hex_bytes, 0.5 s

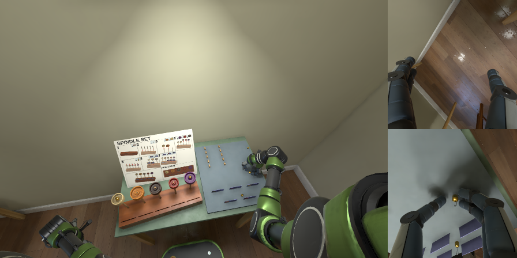R 343 878 430, 0 100 0, 89 0 -45, 22, tips 0 -20 145, 12 19 147, -12 19 146. L -595 975 123, -33 91 25, 67 42 -61, 126, tips 0 75 145, 12 -74 147, -12 -74 147. Base. Head -9 49. Camera 1716, 0 75 66, 100 0 0

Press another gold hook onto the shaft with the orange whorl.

7FA7FF833800800800D3B800800800800800800800800800800800800800800800000800800800800800800800800800800800800800800
